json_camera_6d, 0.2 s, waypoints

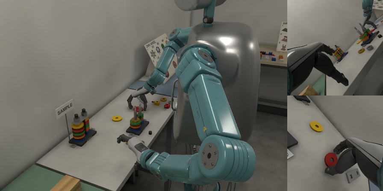R -33 69 1448, -1 90 44, -96 -13 25, 66, tips 15 6 125, 21 87 125, 4 87 125. L -56 223 978, -41 48 78, 49 83 -25, 96, tips 15 12 123, 21 -106 124, 4 -106 125. Base. Camera 710, 0 -90 -44
{"right": {"position": [-0.033, 0.069, 1.448], "rotation": [-0.281, 0.424, -0.861, -0.960, -0.131, 0.248], "gripper": 0.066, "thumb": [0.015, 0.006, 0.125], "index": [0.021, 0.087, 0.125], "middle": [0.004, 0.087, 0.125]}, "left": {"position": [-0.056, 0.223, 0.978], "rotation": [0.768, -0.282, 0.575, 0.493, 0.833, -0.251], "gripper": 0.096, "thumb": [0.015, 0.012, 0.123], "index": [0.021, -0.106, 0.124], "middle": [0.004, -0.106, 0.125]}, "base": [0.000, 0.000, 0.000]}

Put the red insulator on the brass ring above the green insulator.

{"right": {"position": [-0.033, 0.071, 1.448], "rotation": [-0.289, 0.417, -0.862, -0.957, -0.126, 0.260], "gripper": 0.066, "thumb": [0.015, 0.006, 0.125], "index": [0.021, 0.087, 0.125], "middle": [0.004, 0.088, 0.126]}, "left": {"position": [-0.056, 0.223, 0.978], "rotation": [0.758, -0.288, 0.585, 0.502, 0.830, -0.242], "gripper": 0.096, "thumb": [0.015, 0.012, 0.123], "index": [0.021, -0.106, 0.124], "middle": [0.004, -0.106, 0.125]}, "base": [0.000, 0.000, 0.000]}
